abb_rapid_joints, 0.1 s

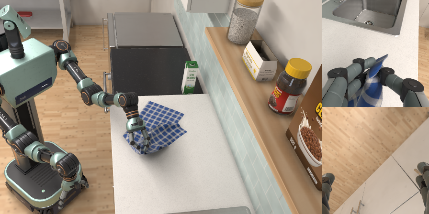R joints 57 0 58 0 -115 -90, 657 -238 883, 0 0 -100, 0 100 0, 126, tips 0 -75 146, 12 74 147, -12 74 147. L joints 64 -10 60 13 -75 71, 808 58 1056, 69 -38 -62, -48 -88 1, 0, tips 0 5 146, 12 -7 147, -12 -7 146. Torso joints 614. Camera 1348 -702 2194, -38 62 -68, 80 59 9
T_ROB_R: MoveAbsJ [56.7,0.0,58.5,-0.1,-115.1,-90.0], vmax, fine, tool0;
T_ROB_R: g_MoveTo 126.1;
T_ROB_R: Set_thumb [0.0,-74.9,145.6];
T_ROB_R: Set_index [11.5,73.6,146.7];
T_ROB_R: Set_middle [-11.5,73.6,146.7];
T_ROB_L: MoveAbsJ [63.8,-10.3,60.1,13.0,-75.2,71.3], vmax, fine, tool0;
T_ROB_L: g_MoveTo 0.0;
T_ROB_L: Set_thumb [0.0,5.1,145.7];
T_ROB_L: Set_index [11.5,-7.0,147.3];
T_ROB_L: Set_middle [-11.5,-7.0,146.3];
Set_torso [614.1];

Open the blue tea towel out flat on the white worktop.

T_ROB_L: MoveAbsJ [59.7,-13.3,58.4,12.0,-66.7,69.5], vmax, fine, tool0;
T_ROB_L: g_MoveTo 0.2;
T_ROB_L: Set_thumb [0.0,-27.3,123.6];
T_ROB_L: Set_index [11.5,20.1,131.9];
T_ROB_L: Set_middle [-11.5,17.8,132.7];
